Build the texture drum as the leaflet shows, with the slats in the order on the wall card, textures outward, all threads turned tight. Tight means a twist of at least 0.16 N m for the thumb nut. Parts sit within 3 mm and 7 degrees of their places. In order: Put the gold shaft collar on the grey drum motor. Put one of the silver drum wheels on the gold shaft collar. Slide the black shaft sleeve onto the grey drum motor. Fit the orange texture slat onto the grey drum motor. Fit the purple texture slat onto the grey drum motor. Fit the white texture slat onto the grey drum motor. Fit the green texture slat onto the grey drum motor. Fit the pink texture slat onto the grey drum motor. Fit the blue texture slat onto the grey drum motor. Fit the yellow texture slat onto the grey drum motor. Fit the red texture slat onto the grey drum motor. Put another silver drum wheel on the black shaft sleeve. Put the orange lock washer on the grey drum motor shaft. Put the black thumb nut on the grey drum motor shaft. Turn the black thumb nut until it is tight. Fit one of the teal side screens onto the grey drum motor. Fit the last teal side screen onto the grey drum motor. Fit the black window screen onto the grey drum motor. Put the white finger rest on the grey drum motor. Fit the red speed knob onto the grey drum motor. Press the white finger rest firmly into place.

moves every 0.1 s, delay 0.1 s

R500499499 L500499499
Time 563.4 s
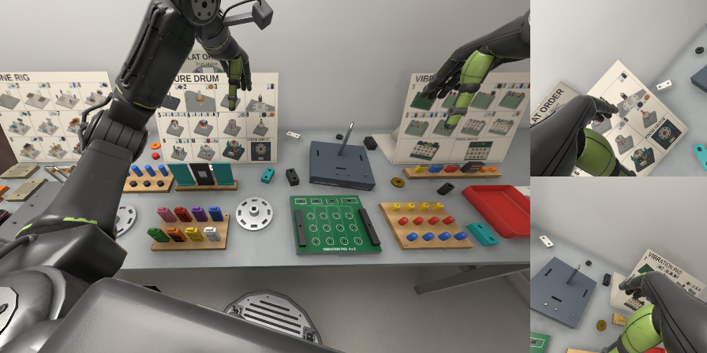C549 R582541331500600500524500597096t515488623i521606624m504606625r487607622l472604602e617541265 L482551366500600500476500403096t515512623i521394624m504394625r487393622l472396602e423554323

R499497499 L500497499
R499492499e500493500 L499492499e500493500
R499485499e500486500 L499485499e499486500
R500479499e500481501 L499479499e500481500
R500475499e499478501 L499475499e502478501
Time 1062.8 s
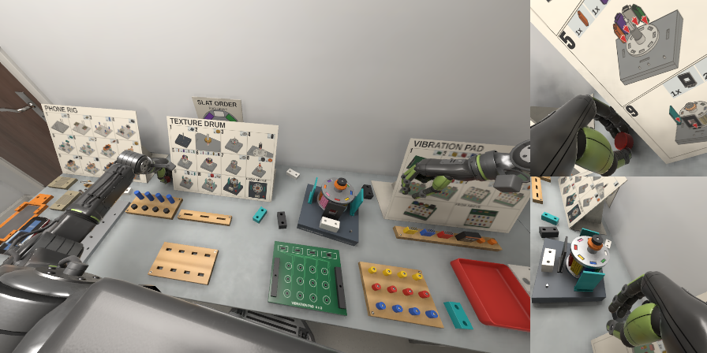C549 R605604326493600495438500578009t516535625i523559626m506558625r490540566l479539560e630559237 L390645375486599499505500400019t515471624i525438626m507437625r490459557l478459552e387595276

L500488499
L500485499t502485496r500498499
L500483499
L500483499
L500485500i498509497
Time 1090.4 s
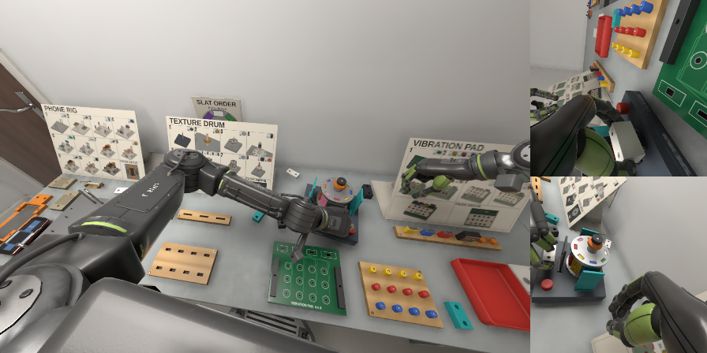C549 R605604326493600495438500578009t516535625i523559626m506558625r490540566l479539560e630558237 L551632316520579558406500533051t514488624i523422625m506422625r490457556l478458551e449577322

L499500499
L499501499
L499502499
L498501499
L498501499
L499502499
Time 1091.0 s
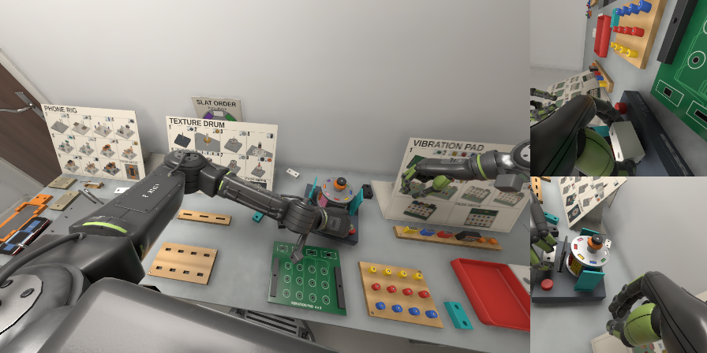C549 R605604326493600495438500578009t516535625i523559626m506558625r490540566l479539560e630558237 L551633316520579558406500533051t514488624i523422625m506422625r490457556l478458551e449578322

L499502499
L499502499
L499502499
hold
hold
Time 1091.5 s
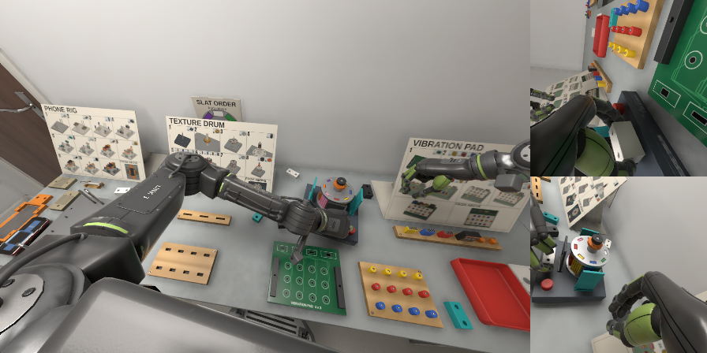C549 R605604326493600495438500578009t516535625i523559626m506558625r490540566l479539560e630558237 L551634316520579558406500533051t514488624i523422625m506422625r490457556l478458551e449579321

hold
L498500499
L498501499
L498502499
L499502500
L499502500
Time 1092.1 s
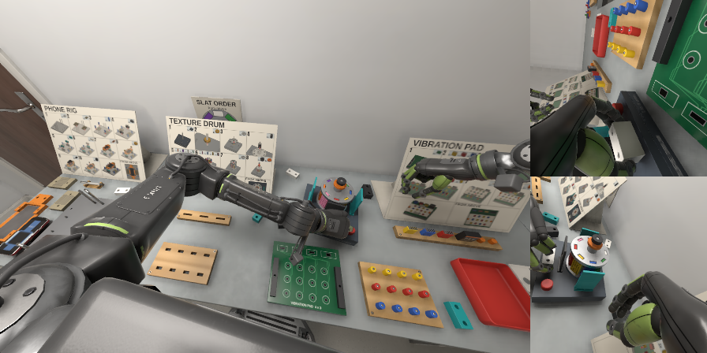C549 R605604326493600495438500578009t516535625i523559626m506558625r490540566l479539560e630558237 L551635316520579558406500533051t514488624i523422625m506422625r490457556l478458551e449580321

L498501499
hold
hold
L498502499t502478497i500511498m500511498
L498503499t503467493i499517497m500517496
L498504499t504465492i499518497
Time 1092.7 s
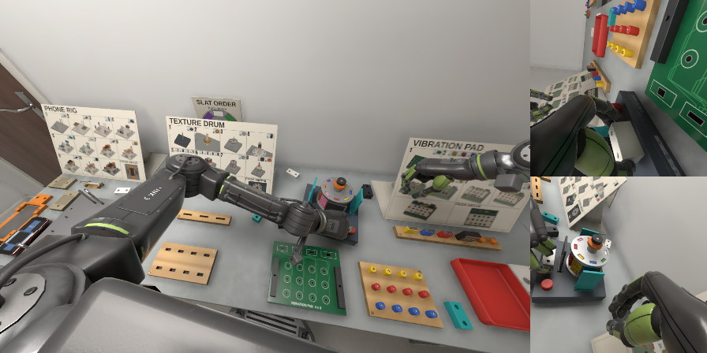C549 R605604326493600495438500578009t516535625i523559626m506558625r490540566l479539560e630558237 L551636316520579558406500533050t513487624i523422625m506422625r490457556l478458551e449581321

L498505499t504464491i499519496m500518495
L498506499
L498508499
L498509499
L498510500
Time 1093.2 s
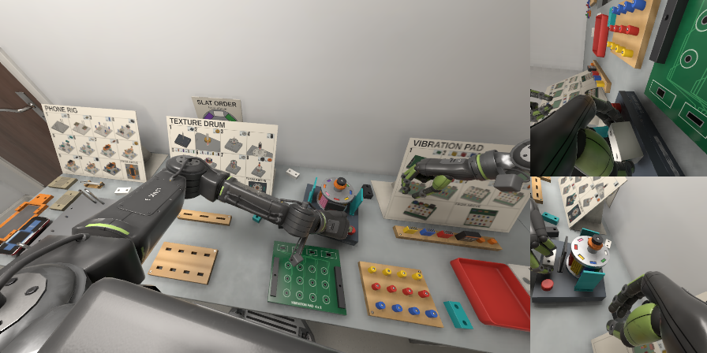C549 R605603326493600495438500578009t516535625i523559626m506558625r490540566l479539560e630558237 L552636317521579558405501533050t512488624i523423625m506423625r490457556l478458551e449581321

L497510500
L497511500
hold
L497511500
hold
hold
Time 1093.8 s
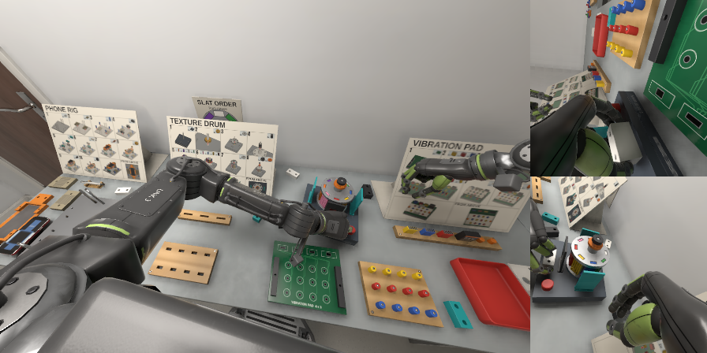C549 R605604326493600495438500578009t516535625i523559626m506558625r490540566l479539560e630559238 L552637317521578558405501532050t510488624i523424625m506423625r490457556l478458551e449582321

L497512500
L497513500
L497514501
L497514501
hold
hold
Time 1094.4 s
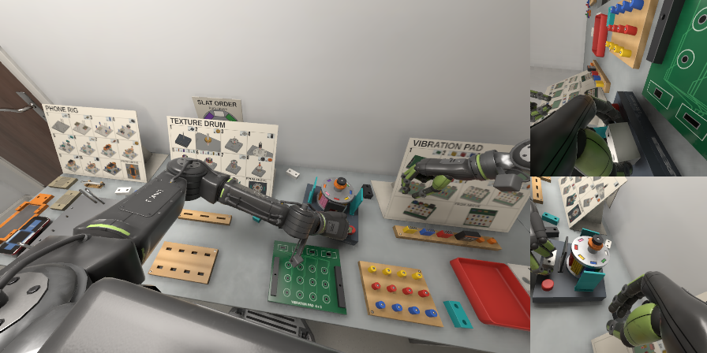C549 R605603326493600495438500578009t516535625i523559626m506558625r490540566l479539560e630559238 L552637317521578559405501532049t509488624i523424625m506423624r490457556l478458551e449583321

hold
L498510501
L498508501e502498501
L498507501e502497501
L498505501
L498503501
L498501501
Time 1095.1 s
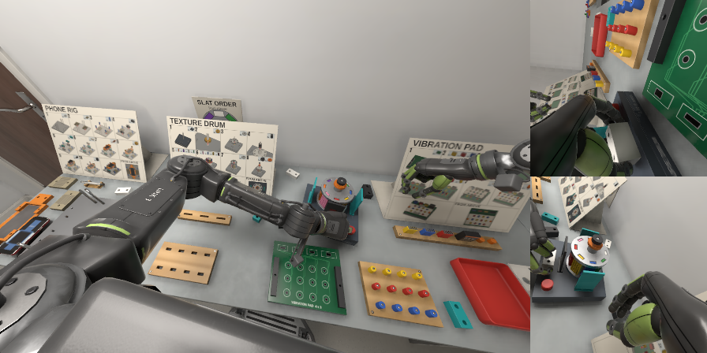C549 R605604326493600495438500578009t516535625i523559626m506558625r490540566l479539560e630559238 L552637317520579558405501532050t510488624i524424625m507423625r490457556l478458551e450581321

L498500500
L498499500
L498497500
L498495499
hold
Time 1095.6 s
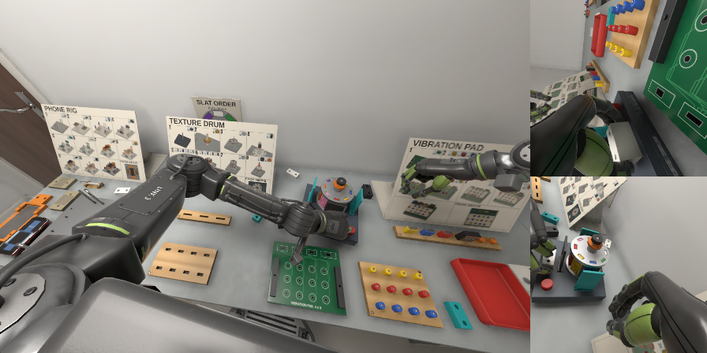C549 R605604326493600495438500578009t516535625i523559626m506558625r490540566l479539560e630558237 L552637316520579558405500533050t512488624i524423625m507423625r490457556l478458551e449580321

L498497499t504464491m499518495
hold
hold
L499497499t503468494i498515498m499516496
L499496499t502471495i498514498m499515496
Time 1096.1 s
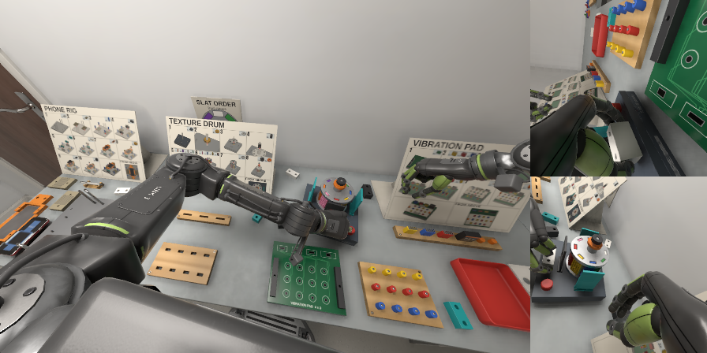C549 R605604326493600495438500578009t516535625i523559626m506558625r490540566l479539560e629558237 L551636316520579558405500533050t512487624i524423625m507422625r490457556l478458551e449580321

L499495499t502474496i498513498m499514497
L499496500t502475496i499512498m499513497
L498496500t502477496
L498496500i499511498m499512497
L498496499t502478497
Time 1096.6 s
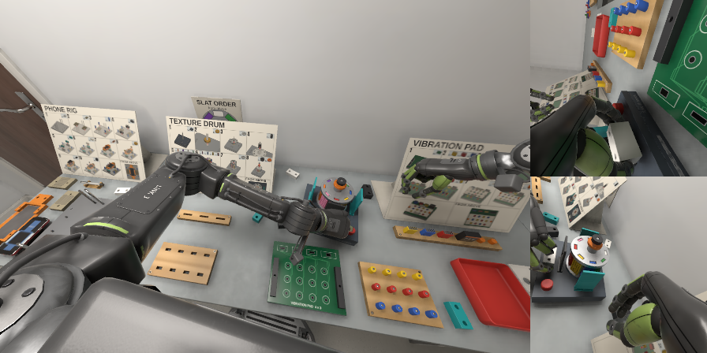C549 R605604326493600495438500578009t516535625i523559626m506558625r490540566l479539560e630558237 L551634316520579558406500533050t511488624i524423625m507422625r490457556l478458551e449579321

L499496499
L499497499t502479497
L499497499i499510499
Lm500511497
hold
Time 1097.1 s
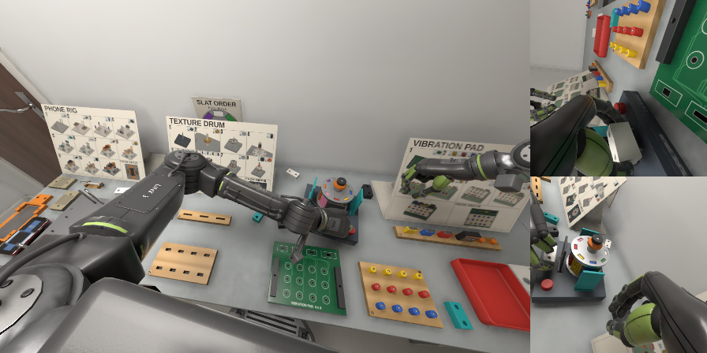C549 R605604326493600495438500578009t516535625i523559626m506558625r490540566l479539560e630558237 L551633316520579558406500533050t510488624i524423625m507422625r490457556l478458551e449578322

hold
L499499499501499499500
L500500499
L500501498501499499500
L500502498501498499500
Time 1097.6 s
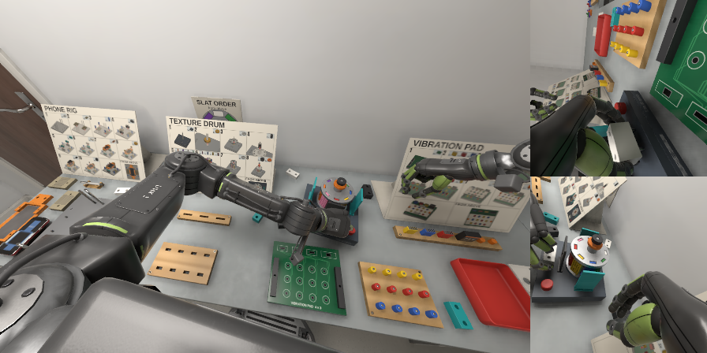C549 R605604326493600495438500578009t516535625i523559626m506558625r490540566l479539560e630558237 L551633316520579558405500532050t510488624i524423626m507422625r490457556l478458551e449579321

hold
L499501499
L499501500
L499502499
L499501499
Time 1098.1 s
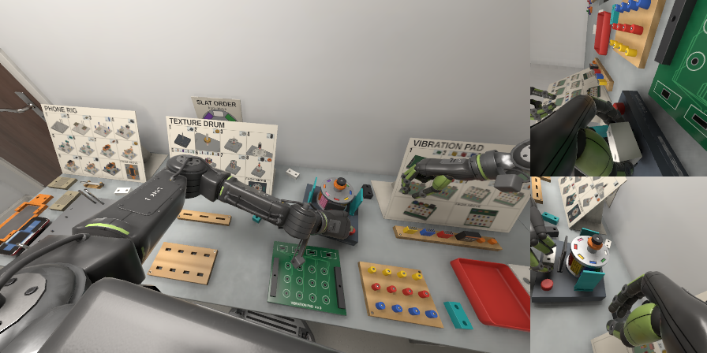C549 R605604326493600495438500578009t516535625i523559626m506558625r490540566l479539560e630558237 L552634316519578559405501530050t510488624i524423626m507422625r490457556l478458551e449581321

L499501499
L499501499
L498501499
L498501499
L499501499
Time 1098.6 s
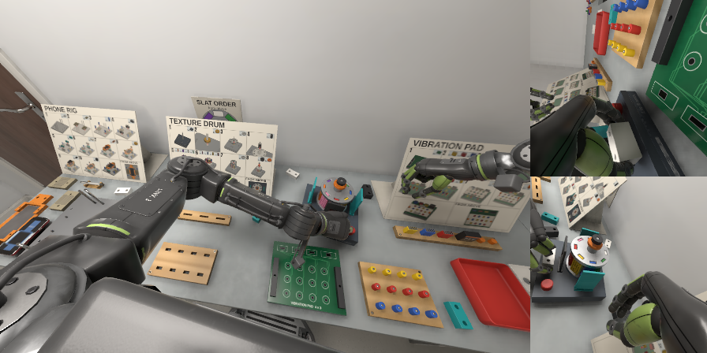C549 R605604326493600495438500578009t516535625i523559626m506558625r490540566l479539560e630558237 L552636316519578559405501530050t510488624i524423626m507422625r490457556l478458551e449582320

L499501499
hold
hold
hold
L499500499
L499501500
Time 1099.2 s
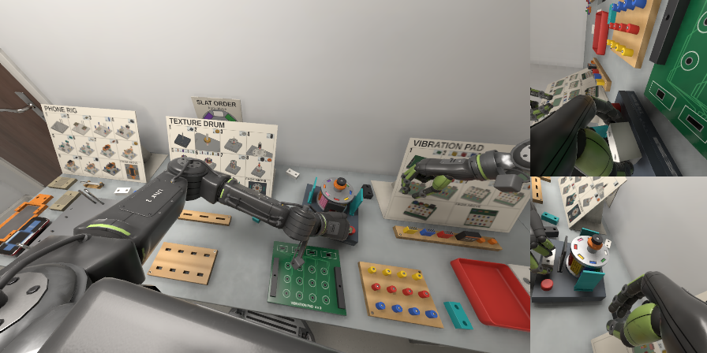C549 R605604326493600495438500578009t516535625i523559626m506558625r490540566l479539560e630558237 L552637316519578559405501530050t510488624i524423626m507422625r490457556l478458551e449583320

hold
L499501500
L499502500
L498502499
hold
L499502500
hold
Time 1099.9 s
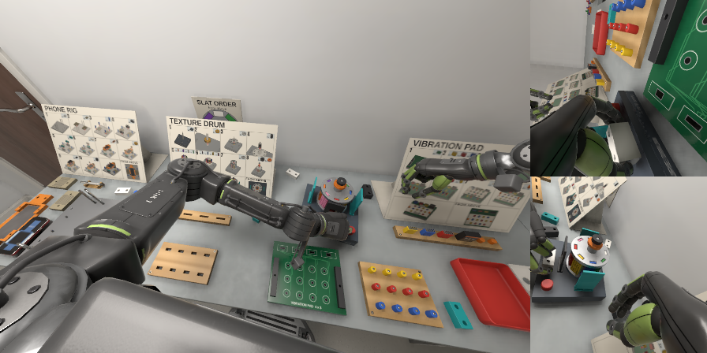C549 R605604326493600495438500578009t516535625i523559626m506558625r490540566l479539560e630558237 L552637316520578560405501530050t509488624i524423626m507423625r490457556l478458551e449583320

L498502500500500500500
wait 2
L498503500t503475496i499511498m499513497
L498504500t505462491i499517496m499519494
Lt506460490i499519496m499520494
L498505500t506459489m499521494
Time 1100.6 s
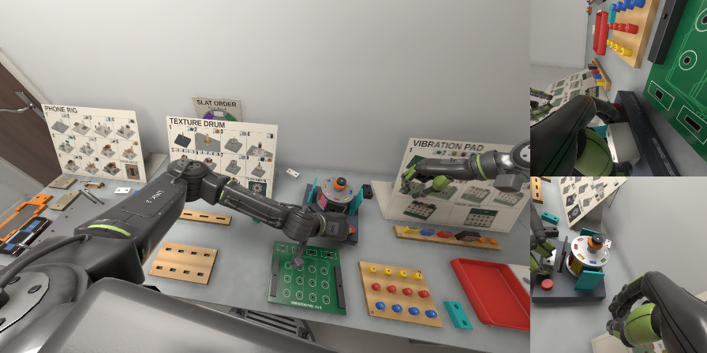C549 R605604326493600495438500578009t516535625i523559626m506558625r490540566l479539560e630558237 L552637316521578560405502530049t508488624i524424625m507423625r490457556l478458551e449584320

L498506500t507459489i498519496
L498507500
L499508500
hold
L498508501t510458489
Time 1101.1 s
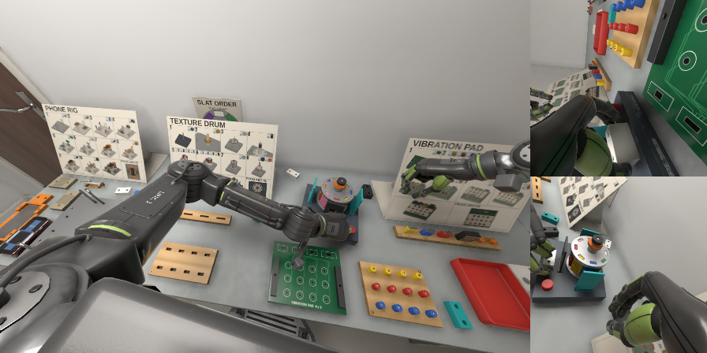C549 R605604326493600495438500578009t516535625i523559626m506558625r490540566l479539560e630559238 L553637316521577560405502530049t507488624i523425625m506424625r490457556l478458551e449584320

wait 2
L498507501
L498506501
L498505501
L498504501
L498502501
L498501500
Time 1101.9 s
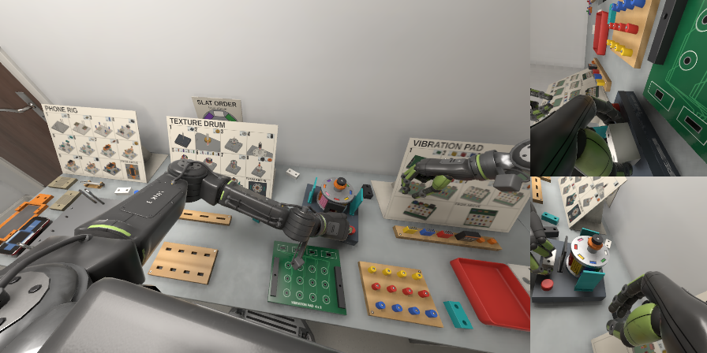C549 R605604326493600495438500578009t516535625i523559626m506558625r490540566l479539560e630559237 L552637316520578560405502530049t509488624i524424625m506424625r490457556l478458551e449584320

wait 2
Lt507464492i498516497m499517495
Lt507468494i498514498m499515496
L499501500t506471495i499512498m499514497
L498500500t506473496i499512498m500513497
Lt505475496i499511498m500512497
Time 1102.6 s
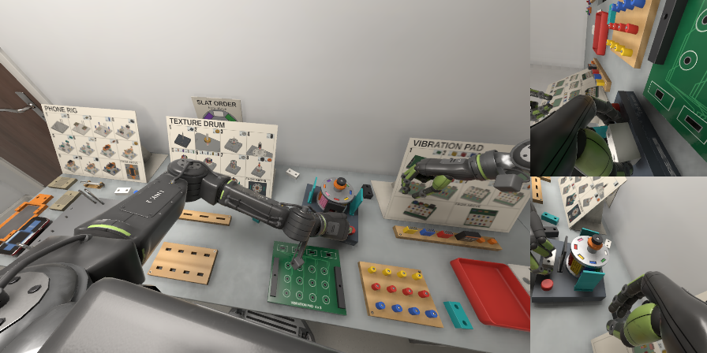C549 R605604326493600495438500578009t516535625i523559626m506558625r490540566l479539560e630558237 L552637316520578560405501530050t509488624i523424625m506423625r490457556l478458551e449583320

L498500500t504476497
L498499500t504477497i499510498m499511497
Lt504478497
L499499499t503478497m500511497
Lt503479497
L499498499
Li500509499
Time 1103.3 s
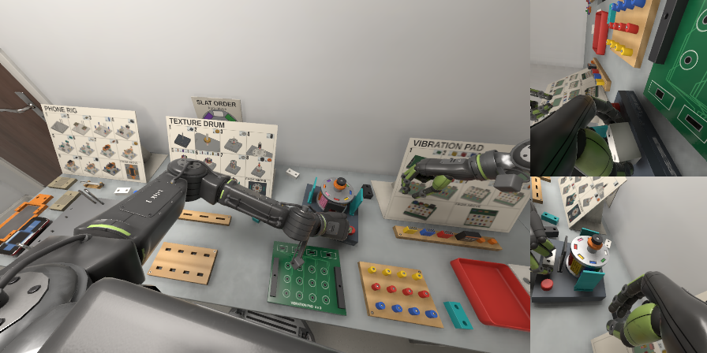C549 R605604326493600495438500578009t516535625i523559626m506558625r490540566l479539560e630558237 L552637316520578560405501530050t510488624i524423625m507423625r490457556l478458551e449583320

Lt502479498
hold
hold
L498500500
hold
hold
